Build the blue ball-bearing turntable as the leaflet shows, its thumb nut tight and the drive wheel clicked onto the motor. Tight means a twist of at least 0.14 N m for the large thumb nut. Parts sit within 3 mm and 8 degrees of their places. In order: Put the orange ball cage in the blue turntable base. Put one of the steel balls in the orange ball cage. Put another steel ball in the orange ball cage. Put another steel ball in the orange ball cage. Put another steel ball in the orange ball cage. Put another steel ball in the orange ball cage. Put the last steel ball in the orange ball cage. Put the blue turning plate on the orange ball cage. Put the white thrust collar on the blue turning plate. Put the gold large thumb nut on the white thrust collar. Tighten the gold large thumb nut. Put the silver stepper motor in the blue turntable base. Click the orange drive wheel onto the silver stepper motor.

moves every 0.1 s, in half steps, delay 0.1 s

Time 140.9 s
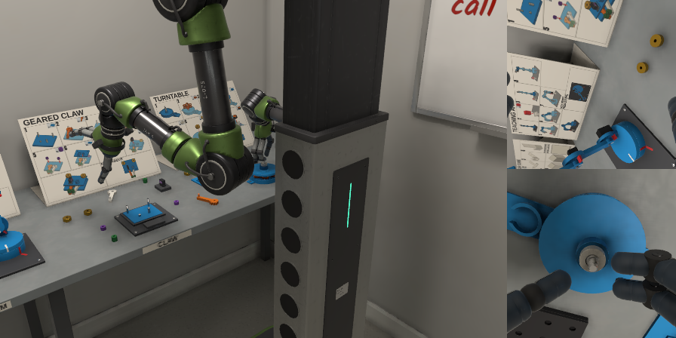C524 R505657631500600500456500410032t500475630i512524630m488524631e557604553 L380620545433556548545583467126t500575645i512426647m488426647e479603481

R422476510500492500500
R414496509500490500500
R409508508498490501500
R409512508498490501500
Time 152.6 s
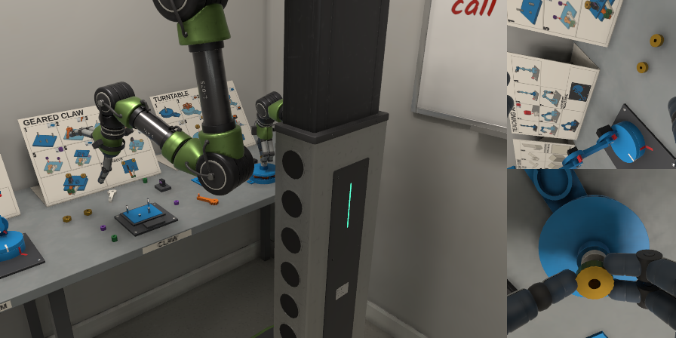C524 R505660632500600500525500403019t500482629i512517630m488518630e561603545 L380620545433556548545583467126t500575645i512426647m488426647e479603481

R503504501
R500498500
hold
hold
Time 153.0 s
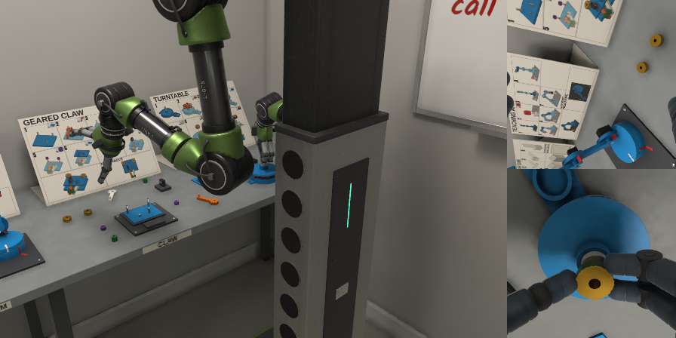C524 R505660632500600500525500403019t500482629i512517630m488518630e561603545 L380620545433556548545583467126t500575645i512426647m488426647e479603481

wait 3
R502498499
R502500499
hold
R502502499
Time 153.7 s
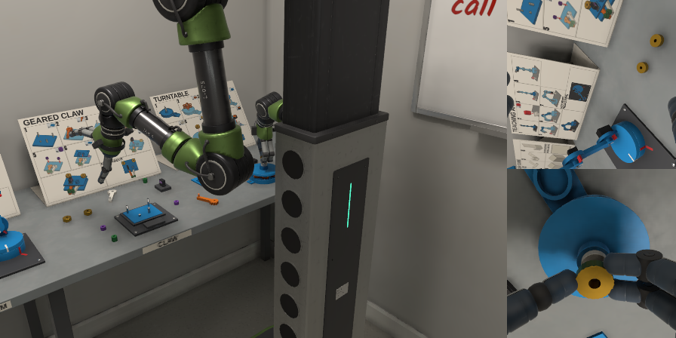C524 R505660632500600500525500403019t500482629i512517630m488518630e561603545 L380620545433556548545583467126t500575645i512426647m488426647e479603481

R502504499500504500500
R502504499500512500500
R502504499501522502500
R502502499500530500500
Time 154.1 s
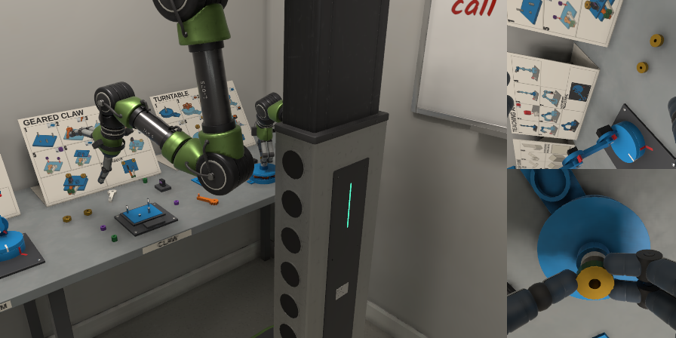C524 R505661632500600500521500402019t500482629i512517630m488519630e561603545 L380620545433556548545583467126t500575645i512426647m488426647e479603481

R502502499500538500500
R502500499500542500500
R502502499500546500500
R502502499500548500500
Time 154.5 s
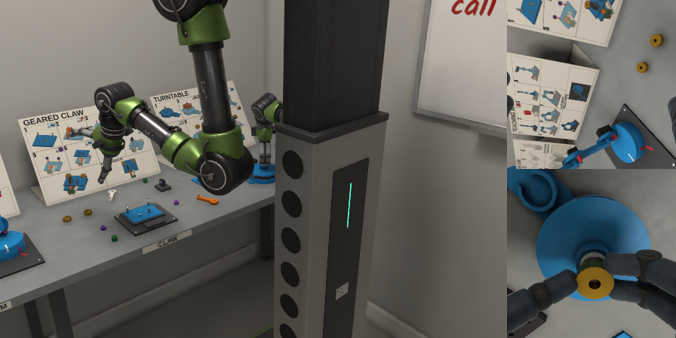C524 R506661631500600500499500400019t500482629i512517630m488519630e560603547 L380620545433556548545583467126t500575645i512426647m488426647e479603481

R502502499500548500500
R502500499500548500500
R502500499500548500500
R502502499500548500500
